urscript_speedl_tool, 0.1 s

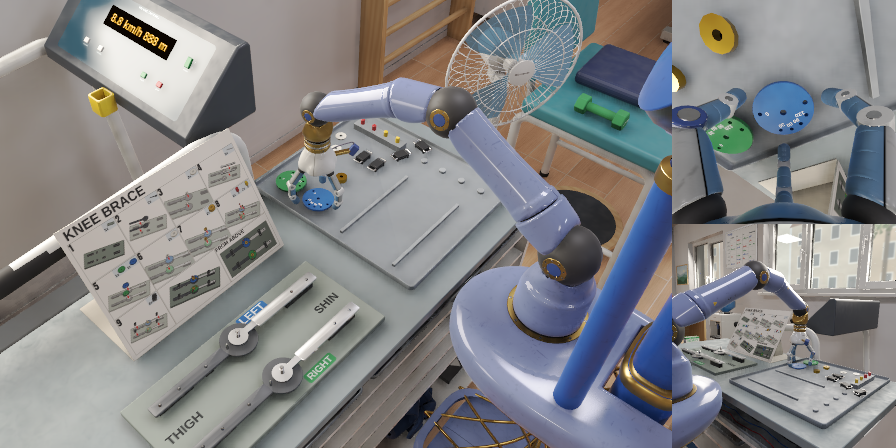R -32 1102 1165, 0 100 0, -18 0 -98, 94, tips 0 -55 146, 48 27 147, -47 27 146. Base. Camera 1138, 1 72 69, 100 -1 0

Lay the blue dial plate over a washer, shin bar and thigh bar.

speedl(in_tool([-0.001, 0.003, 0.018, 0.00, 0.00, 0.00]), a=5)
rq_move(87)
set_thumb([0.000, 0.000, 0.000])
set_index([0.000, 0.000, 0.000])
set_middle([0.000, 0.000, 0.000])
set_base([0.000, 0.000, 0.00])
